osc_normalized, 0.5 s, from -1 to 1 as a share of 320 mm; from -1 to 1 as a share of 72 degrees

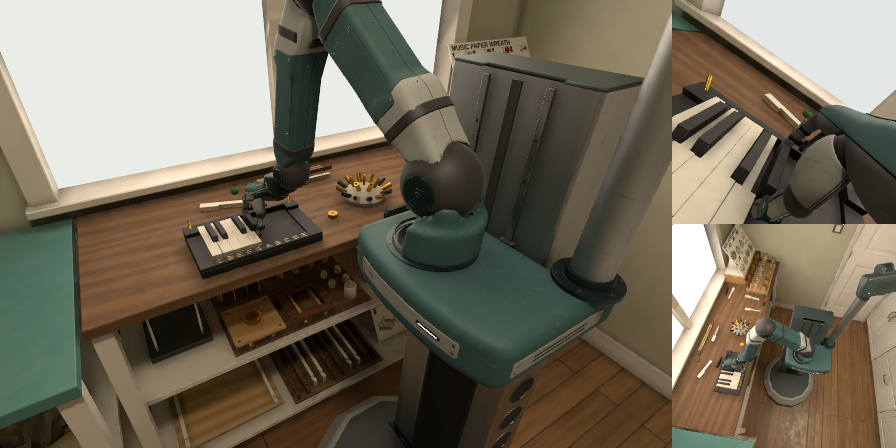R 193 -485 47, 20 -15 -97, 1 -99 15, 49, tips 15 3 124, 15 89 125, 7 45 63. Base. Camera 438 353 574, -43 -73 -54, -86 51 0

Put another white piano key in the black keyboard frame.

[0.000, -0.001, 0.017, 0.000, 0.000, 0.000, -0.10, 0.000, 0.000, 0.000, 0.000, 0.004, 0.000, 0.000, -0.004, 0.025, 0.000, 0.000, 0.000]
